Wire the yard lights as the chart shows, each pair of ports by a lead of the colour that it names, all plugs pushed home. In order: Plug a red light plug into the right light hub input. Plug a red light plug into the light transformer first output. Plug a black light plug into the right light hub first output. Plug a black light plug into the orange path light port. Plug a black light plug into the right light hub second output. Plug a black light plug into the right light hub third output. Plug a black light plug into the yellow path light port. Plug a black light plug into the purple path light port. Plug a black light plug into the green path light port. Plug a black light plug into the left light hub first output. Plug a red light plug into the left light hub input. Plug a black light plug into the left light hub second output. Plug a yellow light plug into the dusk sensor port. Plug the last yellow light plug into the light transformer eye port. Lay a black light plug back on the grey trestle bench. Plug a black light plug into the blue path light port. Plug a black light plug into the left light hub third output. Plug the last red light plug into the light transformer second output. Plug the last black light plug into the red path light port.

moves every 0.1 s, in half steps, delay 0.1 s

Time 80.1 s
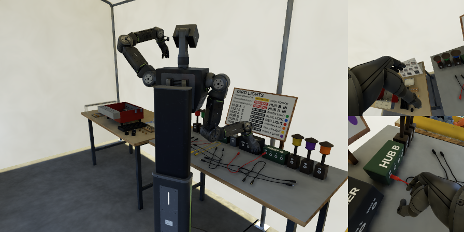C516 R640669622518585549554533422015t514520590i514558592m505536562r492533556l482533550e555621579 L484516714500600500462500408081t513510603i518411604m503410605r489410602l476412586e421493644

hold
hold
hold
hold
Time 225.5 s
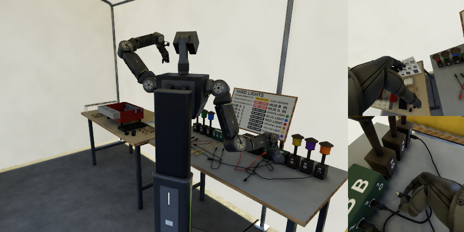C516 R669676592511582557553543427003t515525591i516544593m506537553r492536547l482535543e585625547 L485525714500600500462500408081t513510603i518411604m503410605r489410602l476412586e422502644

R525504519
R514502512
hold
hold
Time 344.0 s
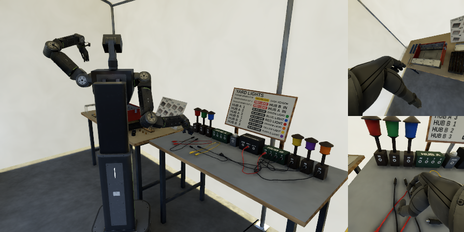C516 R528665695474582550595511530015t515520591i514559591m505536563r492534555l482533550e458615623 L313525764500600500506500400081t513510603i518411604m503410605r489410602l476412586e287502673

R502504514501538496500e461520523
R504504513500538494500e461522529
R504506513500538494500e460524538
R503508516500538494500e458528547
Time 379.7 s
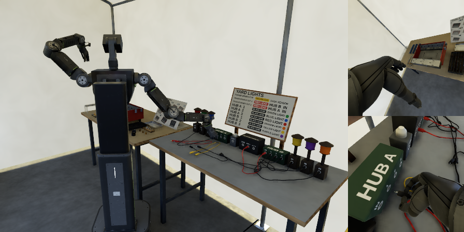C516 R583678700513583554553540425003t514527590i517547592m506538553r492536548l482535543e496615667 L313525764500600500506500400081t513510603i518411604m503410605r489410602l476412586e287502673

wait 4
R499496496
hold
hold
hold
R502498499500504500500
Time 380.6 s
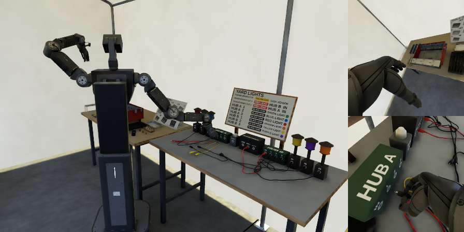C516 R583677700513583554553540425003t514527590i517547592m506538553r492536548l482535543e496615667 L313525764500600500506500400081t513510603i518411604m503410605r489410602l476412586e287502673

R504496501500506500500
R508496504502508499500
R510496505502508499500
hold
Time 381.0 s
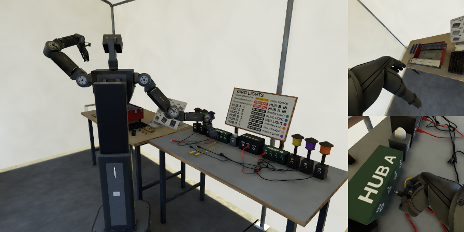C516 R585677701516583554550540424003t514527590i517547592m506538553r492536548l482535543e497614669 L313525764500600500506500400081t513510603i518411604m503410605r489410602l476412586e287502673

hold
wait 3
R500498500
R501496502
R501496504
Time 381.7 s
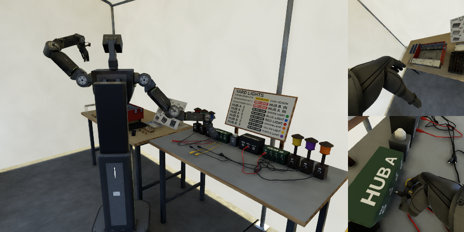C516 R585677701516583554550540423003t514527590i517547592m506538553r492536548l482535543e497614669 L313525764500600500506500400081t513510603i518411604m503410605r489410602l476412586e287502673

R503496503
R505498503
R505498503
R505498503
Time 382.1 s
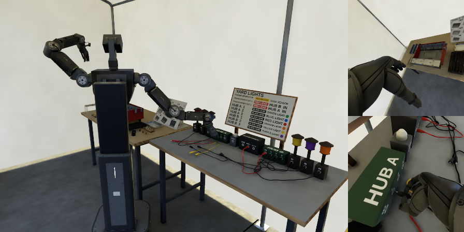C516 R586676702516583554550540423003t514527590i517547592m506538553r492536548l482535543e498613670 L313525764500600500506500400081t513510603i518411604m503410605r489410602l476412586e287502673

hold
R503498501
R503498503
R505498503
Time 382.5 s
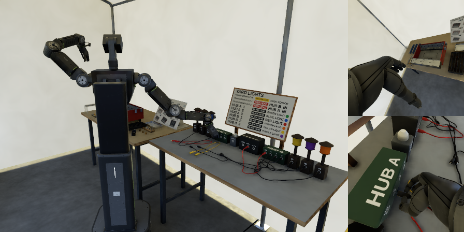C516 R587677702516583554549540423003t514527590i517547592m506538553r492536548l482535543e499612671 L313525764500600500506500400081t513510603i518411604m503410605r489410602l476412586e287502673

R505498503
R506496505
R506498505
R506498506
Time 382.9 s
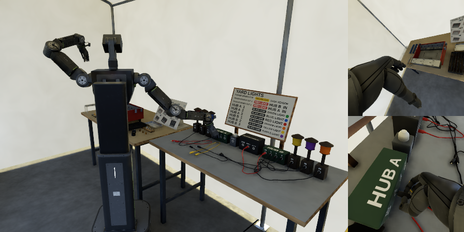C516 R587676703516583554549540423003t514527590i517547592m506538553r492536548l482535543e499611672 L313525764500600500506500400081t513510603i518411604m503410605r489410602l476412586e287502673

R506498506
R507498508
R499500498
hold
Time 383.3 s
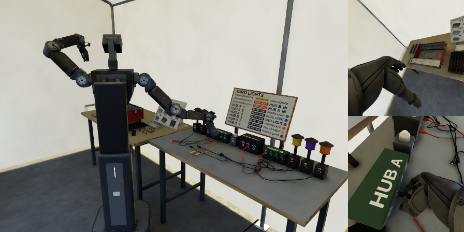C516 R588676703516583554549540423003t513527590i517547592m506538553r492536548l482535543e500611673 L313525764500600500506500400081t513510603i518411604m503410605r489410602l476412586e287502673

R497500497
hold
hold
hold
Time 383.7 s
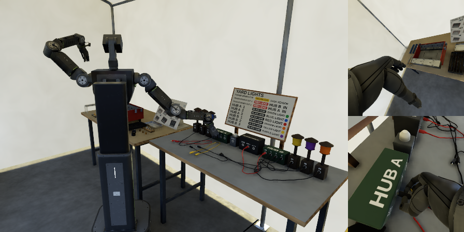C516 R588676703516583554550540423003t514527590i517547592m506538553r492536548l482535543e500611672 L313525764500600500506500400081t513510603i518411604m503410605r489410602l476412586e287502673

Rt502504499i500495498
R497498499t500501500i500499500
R496498499t500499500i500501500
Rt500498500i500502500
Rt500498499i500502499
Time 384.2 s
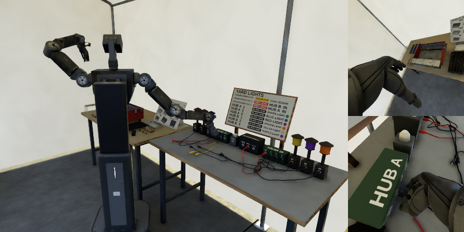C516 R587676703516583554550540423004t513526590i516548593m506538553r492536548l482535543e499611672 L313525764500600500506500400081t513510603i518411604m503410605r489410602l476412586e287502673

Rt500497500i500502500
Rt500494500i500508499m500499503r500500501l500500501
Rt500497501i498507500m500499506l500499503
Rm500499506r500499505
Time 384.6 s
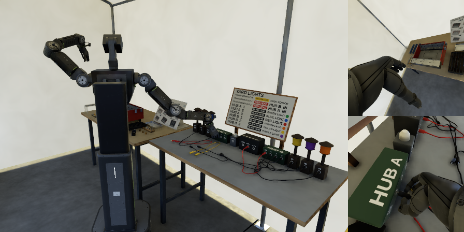C516 R587676703516583554550540423010t513523590i516552592m506537553r492536548l482535543e499612672 L313525764500600500506500400081t513510603i518411604m503410605r489410602l476412586e287502673

Rt501501500m500500505r500499504l500498504
Rm500500504r500499502l500500503
Rr500500502
R499498496l500500501
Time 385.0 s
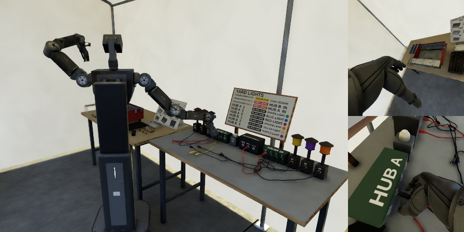C516 R587676703516583554550540423012t514522590i515557592m506536561r492534552l482533547e499612672 L313525764500600500506500400081t513510603i518411604m503410605r489410602l476412586e287502673

R494498494l500500501
R488498489r500499502l501499502
R485496486
R484498484
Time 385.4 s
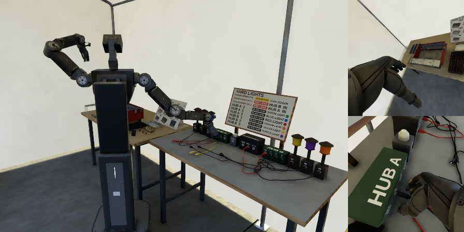C516 R586676703516583554550540423012t514522590i515557592m506536562r492534554l482533549e498612671 L313525764500600500506500400081t513510603i518411604m503410605r489410602l476412586e287502673

R487498485
R491498490
hold
hold
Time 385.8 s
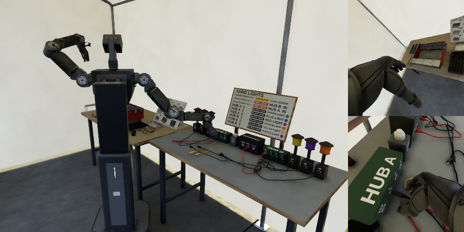C516 R584676701516583554550540423012t514522590i515557592m506536562r492533555l482533550e496614668 L313525764500600500506500400081t513510603i518411604m503410605r489410602l476412586e287502673

hold
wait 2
R497500499t500504500i500495499
R497502499t500505500
Ri500495500
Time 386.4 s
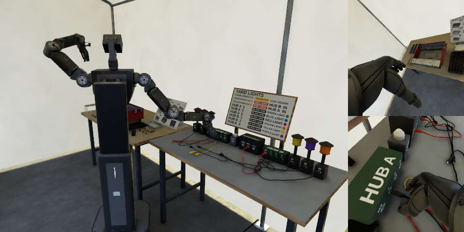C516 R584676700516583554550540423009t514524590i514555592m506536562r492533555l482533550e496615668 L313525764500600500506500400081t513510603i518411604m503410605r489410602l476412586e287502673

Ri500495500
Ri500495500
Rt500501500i501495500
Rt500502500i500495500
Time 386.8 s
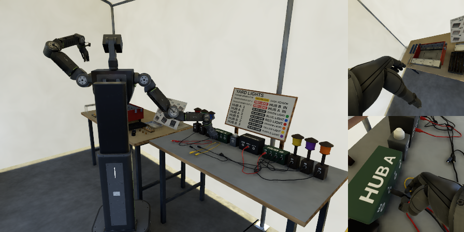C516 R584677700516583554550540423003t514527590i515548592m506536562r492533555l482533550e496615668 L313525764500600500506500400081t513510603i518411604m503410605r489410602l476412586e287502673

Rt500503500i500495500
Rt500504500i500495500
Rt500504500
Rt501502499i501497498
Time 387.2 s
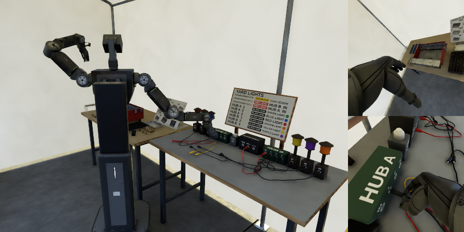C516 R584677700516583554550540423000t514529591i516544593m506536562r492533555l482533550e496615668 L313525764500600500506500400081t513510603i518411604m503410605r489410602l476412586e287502673

Rt501506496i501494495m500500498r500500498l500500498
Rt502509494i502491493m500500497
R502498499i502492494r500500497
R503498501t501511495i502490494m500500497l501500498
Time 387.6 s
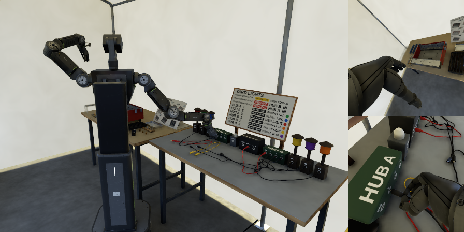C516 R584677700516583554550540423000t514529591i516544592m506536560r492533553l482533548e496615668 L313525764500600500506500400081t513510603i518411604m503410605r489410602l476412586e287502673

R505498503r500500498
R508498504m500500497r500500498l501500498
R508500506
R511500509t502510495m500500497r500500498l500500498
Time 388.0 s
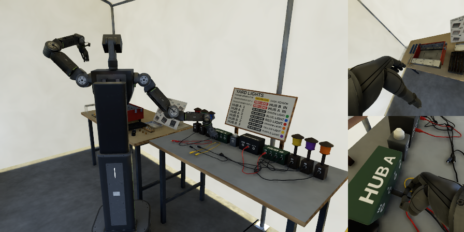C516 R584677700516583554549540423000t514530591i516544592m506537556r492533551l483533546e496614669 L313525763500600500506500400081t513510603i518411604m503410605r489410602l476412586e287502673

R511500509
R512498511
R512498511m500501498r499501498l500501499
R511498509
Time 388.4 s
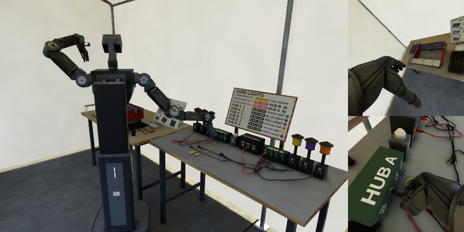C516 R585677701516583554549540423000t514530591i516544592m506537554r492533549l483533545e497613670 L312525763500600500506500400081t513510603i518411604m503410605r489410602l476412586e287502673

R512498511
R514500512
R515500514r500501499l500501499
R517500515
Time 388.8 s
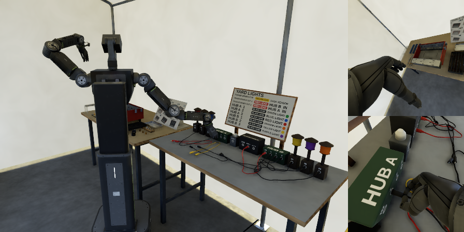C516 R585677701516583553549540423000t513530590i516545592m506538553r492534548l482534544e498613671 L312525763500600500506500400081t513510603i518411604m503410605r489410602l476412586e287502673

R503504503500500500500
hold
R503504503
Rr500501500
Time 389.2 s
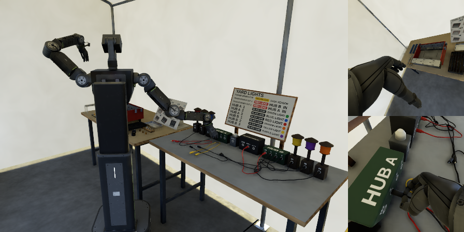C516 R585677701516583553549540423000t514530590i516545592m506538553r492535547l482535543e498613670 L313525763500600500506500400081t513510603i518411604m503410605r489410602l476412586e287502673

hold
hold
R499500504
R496500501
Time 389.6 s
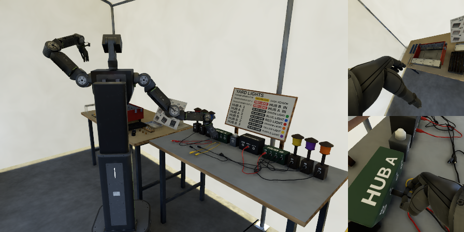C516 R585677701516583553549540423000t514530591i516545592m506538553r492536547l482535543e497613670 L312525763500600500506500400081t513510603i518411604m503410605r489410602l476412586e287502673

R496500499
R495500497
hold
R495500497t501509495i501491494
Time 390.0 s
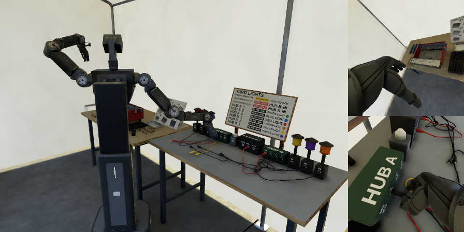C516 R585677701516583553549540423000t514530591i516544592m506538553r492536547l482535543e497614669 L313525764500600500506500400081t513510603i518411604m503410605r489410602l476412586e287502673

hold
Rt501510495i501490494
Ri500490493
hold
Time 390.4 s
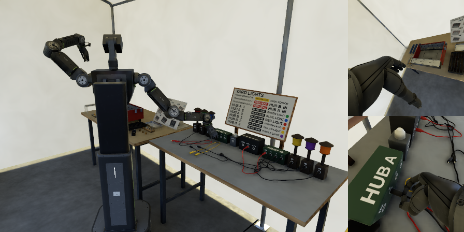C516 R585677701516583553549540423000t514530591i517544593m506538553r492536547l482535543e496614669 L313525764500600500506500400081t513510603i518411604m503410605r489410602l476412586e287502673

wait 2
Rt501509495i502492494m500500501
Rt500501499i500501498m500499504r500499502l500500502
Rt500494501i499511499m500499508r500499504l500499503
Rt500490501i498514500m500500506r500498507l500499504
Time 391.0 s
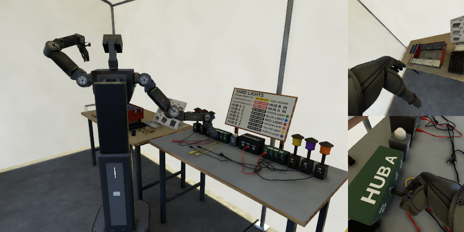C516 R584677701516583553549540423000t514530590i516545591m506537555r492535548l482535544e496614669 L313525764500600500506500400081t513510603i518411604m503410605r489410602l476412586e287502673

Rt500490501i499513501m500500503r500499506
Rt500495499i499506500m499500503
Rr500500502l501499503
Rl500500501
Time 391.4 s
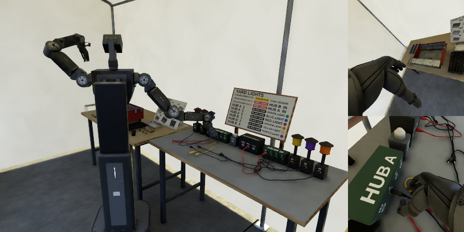C516 R584677701516583553549540423015t514520591i514559592m505536561r492534555l482534548e496614669 L313525764500600500506500400081t513510603i518411604m503410605r489410602l476412586e287502673

R497492497m500500501l500500501
R494478495l500500501
R489464493
R484454490
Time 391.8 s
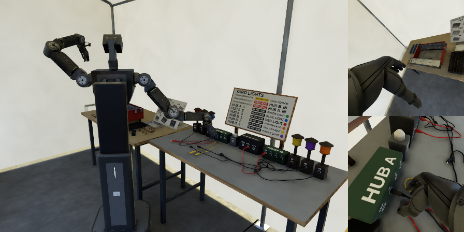C516 R584675701516583553549540423015t514520590i514559591m505536562r492534556l482533549e496615668 L313525764500600500506500400081t513510603i518411604m503410605r489410602l476412586e287502673

R484460490
R489474493
hold
hold
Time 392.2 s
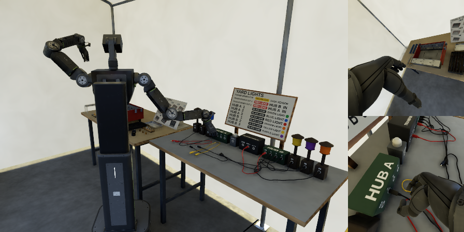C516 R582669700516583553549540423015t514520590i514559591m505536562r492534556l482533550e493616665 L313525764500600500506500400081t513510603i518411604m503410605r489410602l476412586e287502673

hold
hold
hold
R493498492499496498500
R486498488499490496500
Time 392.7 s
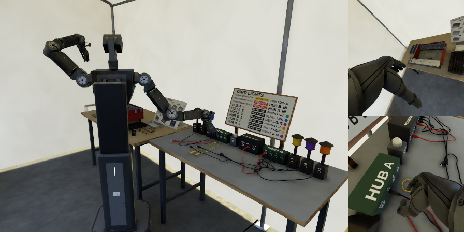C516 R582669700516583553549540423015t514520590i514559591m505536562r492534556l482533550e493616665 L313525764500600500506500400081t513510603i518411604m503410605r489410602l476412586e287502673

R477496480498484494500
R469496476498480494500
R459496471496472493500
R454494468495468491500
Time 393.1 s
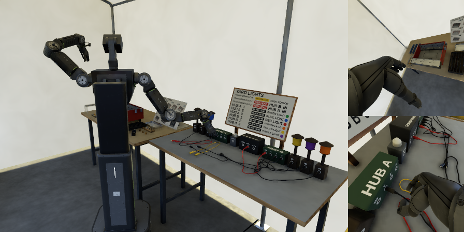C516 R578669697514583554556538426015t514520590i514559591m505536562r492534556l482533550e489618660 L313525764500600500506500400081t513510603i518411604m503410605r489410602l476412586e287502673

R450494468496464489500
R451494469497464490500
R454498475497462490500
R458498480497462490500
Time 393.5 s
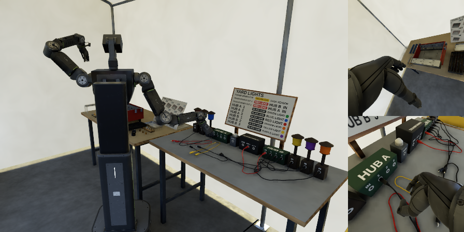C516 R569668691507584553574531440015t514520590i514559591m505536562r492534556l482533550e479621646 L313525764500600500506500400081t513510603i518411604m503410605r489410602l476412586e287502673

R461498483498462488500
R462498485498464488500
R463498489498464488500e474484445
R462500491498464488500
